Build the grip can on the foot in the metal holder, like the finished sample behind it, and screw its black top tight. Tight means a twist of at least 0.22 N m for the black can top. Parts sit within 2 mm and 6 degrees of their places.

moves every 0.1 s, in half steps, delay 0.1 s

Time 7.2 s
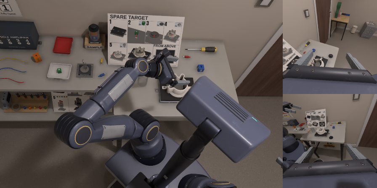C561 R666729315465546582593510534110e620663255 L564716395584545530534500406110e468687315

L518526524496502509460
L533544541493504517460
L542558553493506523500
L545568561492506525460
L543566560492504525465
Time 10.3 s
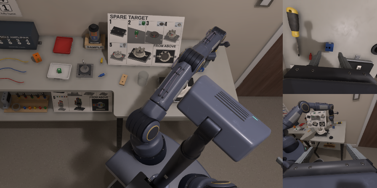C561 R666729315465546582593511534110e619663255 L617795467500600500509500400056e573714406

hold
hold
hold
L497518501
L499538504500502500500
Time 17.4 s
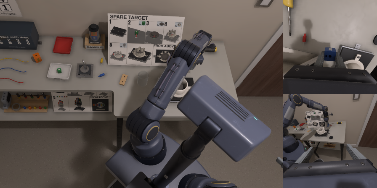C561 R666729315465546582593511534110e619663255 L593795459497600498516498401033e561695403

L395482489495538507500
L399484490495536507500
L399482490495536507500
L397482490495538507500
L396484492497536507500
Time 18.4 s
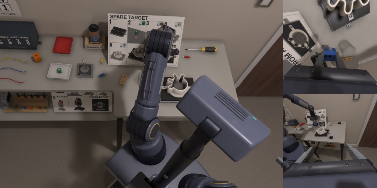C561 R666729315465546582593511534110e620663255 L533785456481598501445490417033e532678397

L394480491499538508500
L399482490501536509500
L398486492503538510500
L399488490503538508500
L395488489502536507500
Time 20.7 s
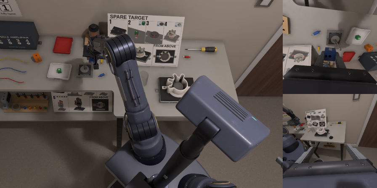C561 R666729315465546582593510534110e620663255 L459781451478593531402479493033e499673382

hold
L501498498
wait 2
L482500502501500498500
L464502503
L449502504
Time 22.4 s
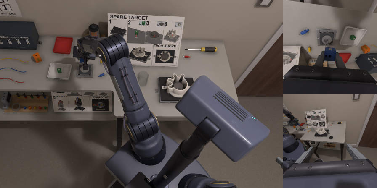C561 R666729315465546582593510534110e620663255 L446785452479593531402480492033e493678387

L497502503484500487500
L497502501480500486500
L496502500480500486500
L497502501482500486500
L498504499482500486500
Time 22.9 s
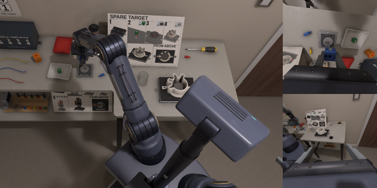C561 R666729315465546582593510534110e620663255 L446786453490598515401491495033e490684393

L499504497480500486500
L499502497482500486500
L501500498488500491500
hold
hold
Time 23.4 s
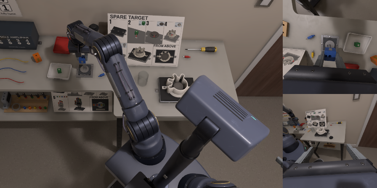C561 R665729315465546582593510534110e620663255 L446787454501600500400501495033e487691398

hold
L501516498
L501536498
L501548498
L498552499e485526511
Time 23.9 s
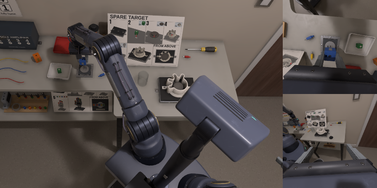C561 R666729315465546582593510534110e620663255 L446794454501600500400501495033e486694399

L499554497e483528511
L501550496
L501536496
L501522498
L501514498
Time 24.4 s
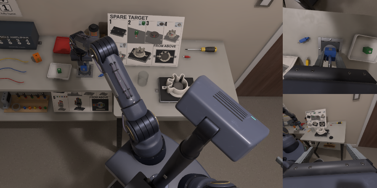C561 R666729315465546582593510534110e620664255 L446806454501600500400501495033e483700402

L501510498
L501504498
hold
hold
L501504498500500500523
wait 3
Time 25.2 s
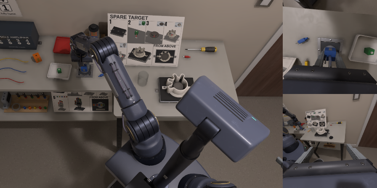C561 R666729315465546582593510534110e620664255 L446807454500600500400500495033e483701403

hold
hold
hold
hold
L501486498
L501466498
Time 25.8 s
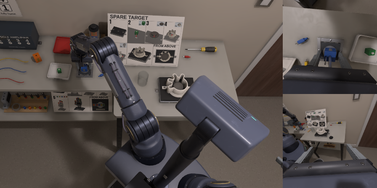C561 R666729315465546582593510534110e620664255 L446807453500600500400500495056e483700402

L499442497
L498422499
L496416500500502500500
L492420499498504499500
L486438497494512500500
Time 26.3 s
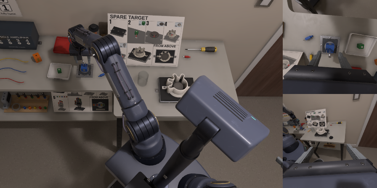C561 R666729315465546582593510534110e620664255 L445789454500600500400500497056e486692397

L482460497489524500500
L478478496487532499500
L474486496487534501500
L471488497488534504500
L471490497488536504500
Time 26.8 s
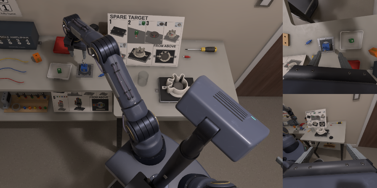C561 R666729315465546582593510534110e620664255 L439781453498599490402500522056e484696400

L469494497488536504500
L467500496487534506500
L469504497488534508500
L470506499488534508500
L468508498488534508500
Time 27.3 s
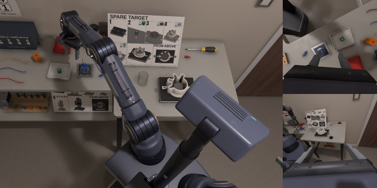C561 R666729315465546582593510534110e620664255 L430781453487597480417500556056e482703404

L468510498490534509500
L468510500490536509500
L467508502492536510500
L465508501491534512500
L466508500491534512500
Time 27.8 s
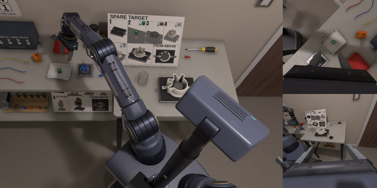C561 R666729315465546582593510534110e620664255 L421784454471593477440500580056e482707406

L467508502493536512500
L467508502495536513500
L465508501495534513500
L465506501497534514500
L467506502497536514500
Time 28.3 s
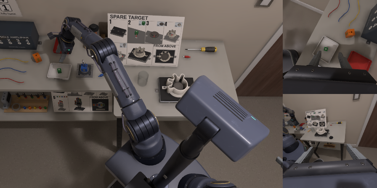C561 R666729315465546582593510534110e620664255 L412787455455588484466500594056e482706405

L469506503497536514500
L466508504499534514500
L468506505501534513500
L470506505501534513500
L468508505501536513500
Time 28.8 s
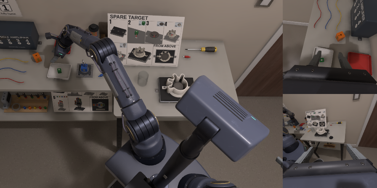C561 R665729315465546582593510534110e620664255 L403789456441581500500500600056e482703403

L468508505503534514500
L469508507503534514500
L471508508503536514500
L470510505506536513500
L472508506506534513500
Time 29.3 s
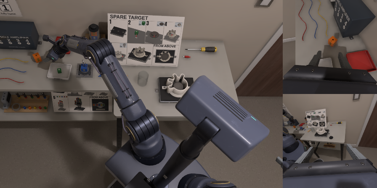C561 R666729315465546582593510534110e620664255 L395792459435573522533500595056e478703401

L472506506508534514500
L474506507508534512500
L470506505508536512500
L473506509509536510500
L474506507509536510500
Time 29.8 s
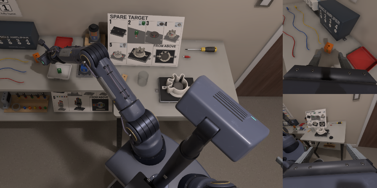C561 R666729315465546582593510534110e620664255 L387795461439563548562500578056e470708396

L474506507511534511500e456530470
L476506508512534509500
L481506505510528506500
L485504500509520505500
L495500502505512504500
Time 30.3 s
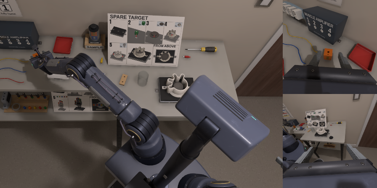C561 R665729315465546582593510534110e620663255 L381797463452553570582499557056e460716389

L498500499502506501500
L500496500
hold
hold
hold
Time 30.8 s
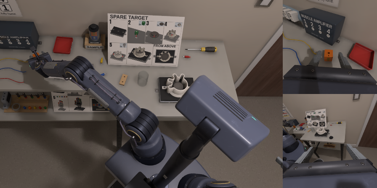C561 R665729315465546582593510534110e620663255 L380797463455552573585499553056e459717389

hold
hold
L503496499
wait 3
L493514508500498500500
L485530516500494500500
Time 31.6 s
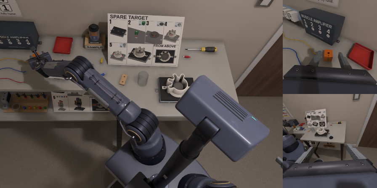C561 R665729315465546582593510534110e620663255 L380798464454552572584499554056e459719389

L483542521
L483544521
L486538518
L492524514
L496510505
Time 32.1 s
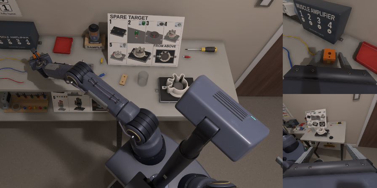C561 R665729315465546582593510534110e620663255 L376809470453552571583499556056e458733393

L497504501499498502500
hold
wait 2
L501498498500500500460
L501498498500500500460
L503498499502500501460
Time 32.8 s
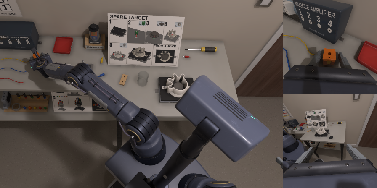C561 R665729315465546582593510534110e620663255 L375810470452552571583500556056e458735393

hold
hold
L501496498500500500460
L501496498500500500490
L501496498500500500490
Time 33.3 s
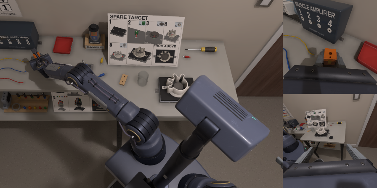C561 R665729315465546582593510534110e620663255 L375810470452551571583500556034e458734393

L501498498500500500490
hold
hold
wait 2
L501482498
L499466497
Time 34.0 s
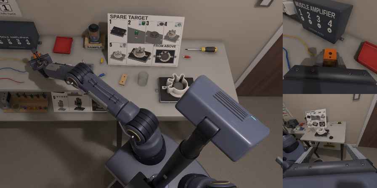C561 R665729315465546582593510534110e620663255 L375808470452551571583500556034e458734393

L501448498
L503442499
L503448499
L501466498
L501480498
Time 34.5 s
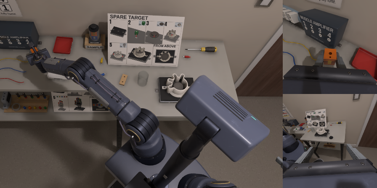C561 R665729315465546582593510534110e620663255 L375797470452551571582500557034e460724393

L503492499
hold
hold
L516490498498494499500
L534478494497488497500e519446497
L559464491493478495500
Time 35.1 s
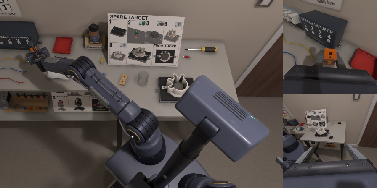C561 R665729315465546582593510534110e620663255 L378795470450552569581500559034e462718393

L580460486490472492500
L593458483489468489500
L595456481491466490500
L593454481490466492500
L592452480491466490500
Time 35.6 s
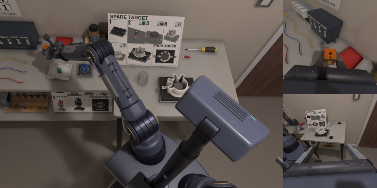C561 R666729315465546582593510534110e620663255 L400784466438561549562499579034e489696403

L592454480494464489500
L592460480494464489500
L593470481494464489500
L592482480495464490500
L594494479496466488500e561484498
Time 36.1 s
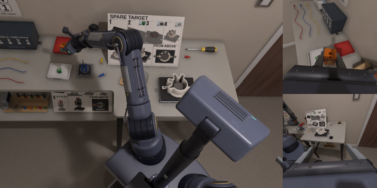C561 R666729315465546582593510534110e620663255 L428774460433571521530500595034e510685402

L597502478496466488500e554488500
L597512476498466489500
L591520475498466489500
L574522480499474491500
L553518486500482494500
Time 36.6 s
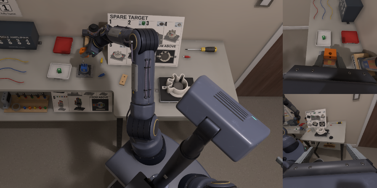C561 R666729315465546582593510534110e620663255 L453778454438579501502500600034e522683402

L529510492500488496500
L511504498
L504502500500498500500
hold
hold
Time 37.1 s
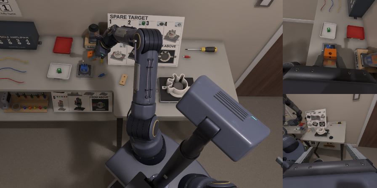C561 R666729315465546582593510534110e620663255 L458780454440580497496500600034e524683403

L499498497
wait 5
L497498497
hold
hold
hold
L480500496
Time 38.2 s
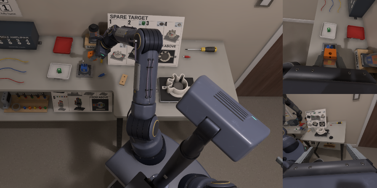C561 R666729315465546582593510534110e620663255 L457780453440580497496500600034e524683403

L457502496
L437504497
L431506496
L446510496
L467512496
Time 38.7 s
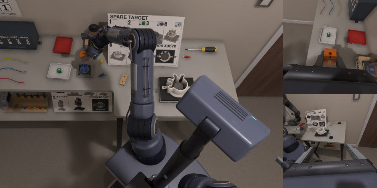C561 R666729315465546582593510534110e620663255 L444782453440580497495500600034e516687406

L486510497503498499500
L496508499
L498506499500500500500
L501504498
hold
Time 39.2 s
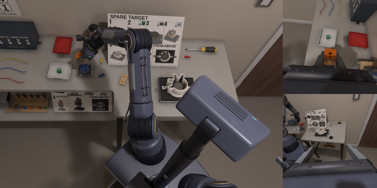C561 R666729315465546582593510534110e620663255 L441785453440580497495500600034e515689407

L503498497499500502500
L505498498500500511500
L507500498498500521500
L507500498499500525500
L505498498499500525500
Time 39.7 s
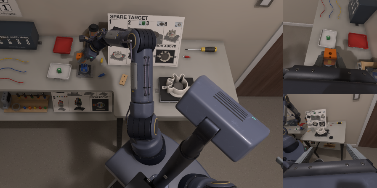C561 R666729315465546582593510534110e620663255 L442785453430572496495500600034e524692411

L503498499499500525500
L501500498499500523500
L501500498499500523500
L501498498499500523500
L501498498500500517500
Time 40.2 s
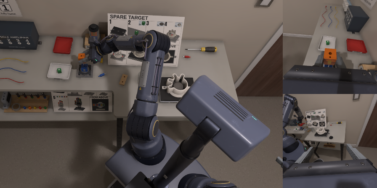C561 R666729315465546582593510534110e620663255 L443785453416554496495500600034e538703416

L499498497500500506500e519518505
L499498497
hold
hold
hold
L501500498
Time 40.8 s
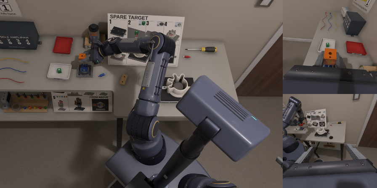C561 R666729315465546582593510534110e620663255 L443785453415552496495500600034e541706417

hold
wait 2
L499516497
L500534496
L499544497
L501544498
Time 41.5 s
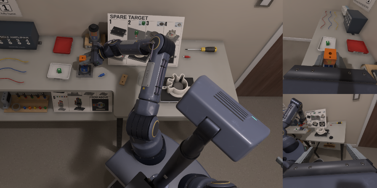C561 R666729315465546582593510534110e620663255 L443792453414552496495500600034e541711419

L501534498
L501518498
L501512498
L501510498
hold
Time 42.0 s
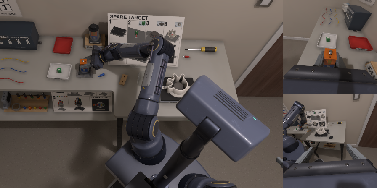C561 R666729315465546582593510534110e620663255 L443798453414551496495499600034e542716421

hold
L501504498501500498522
hold
hold
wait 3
L501496498
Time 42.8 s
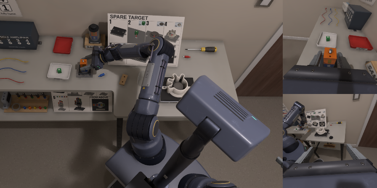C561 R666729315465546582593511534110e620663255 L443799453415552496495499600056e542716421

L513488499
L530478501
L551468503
L564462501500500500527
L575466495498506499500
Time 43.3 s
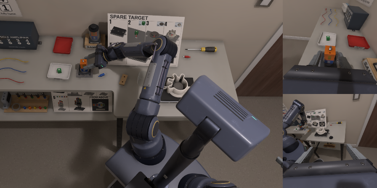C561 R666729315465546582593510534110e620663255 L451793453415552497495499600056e548709417

L586474489499510497500
L591484482500514496500
L594492479500518496500
L597496478500520496500e569476445
L599496478500520496500e566478440
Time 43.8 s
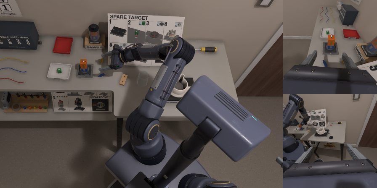C561 R666729315465546582593510534110e619663255 L479788449417555509511500599083e565700404

L599494478500518494500e554474438
L599494478500518496500
L598496480498520495500
L598498480498520495500
L596498480498520495500
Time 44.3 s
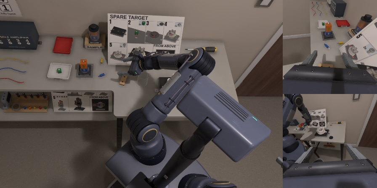C561 R666729315465546582593510534110e619663255 L507787443423559524529500596083e578693386

L594498479498518495500
L594498479498518495500
L583498479498516495500
L564498484500514496500
L540500490499508497500
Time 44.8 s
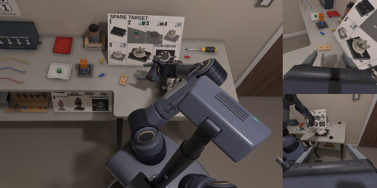C561 R666729315465546582593511534110e619663255 L529787438430562534543500590083e582687371

L521500495
hold
hold
hold
hold
L498500499500502500500
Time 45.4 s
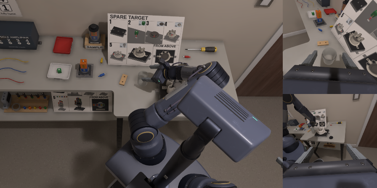C561 R666729315465546582593511534110e619663255 L533787437431563536546500589083e582687370

L496500500
hold
hold
hold
L490518503
L484536507
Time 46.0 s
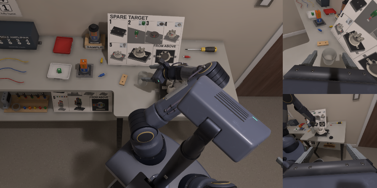C561 R666729315465546582593511534110e619663255 L533787437431563536546500589083e583688371

L482550508
L482554508
L482546508
L485534505501500498500
L489520502
